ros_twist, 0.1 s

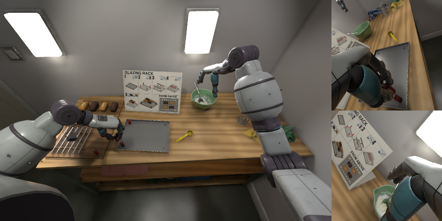R 741 -121 280, 0 0 -100, 82 57 0, 119, tips 21 -14 152, 30 130 154, 6 130 155. L 413 333 150, -1 1 -100, -59 81 1, 7, tips 21 -44 153, 34 -72 155, 8 -70 154. Base. Camera 110 13 726, 67 12 -73, 17 -99 0

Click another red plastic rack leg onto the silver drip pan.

right_twist: {linear: {x: 0.000, y: 0.000, z: 0.000}, angular: {x: -0.02, y: 0.03, z: 0.00}}
right_gripper: {position: 0.119}
right_thumb: {thumb_x: 0.000, thumb_y: 0.000, thumb_z: 0.000}
right_index: {index_x: 0.000, index_y: 0.000, index_z: 0.000}
right_middle: {middle_x: 0.000, middle_y: 0.000, middle_z: 0.000}
left_twist: {linear: {x: 0.055, y: -0.267, z: 0.000}, angular: {x: 0.00, y: 0.00, z: 0.00}}
left_gripper: {position: 0.000}
left_thumb: {thumb_x: 0.000, thumb_y: 0.000, thumb_z: 0.000}
left_index: {index_x: 0.000, index_y: 0.000, index_z: 0.000}
left_middle: {middle_x: 0.000, middle_y: 0.000, middle_z: 0.000}
cmd_vel: {linear: {x: 0.000, y: 0.000}, angular: {z: 0.00}}
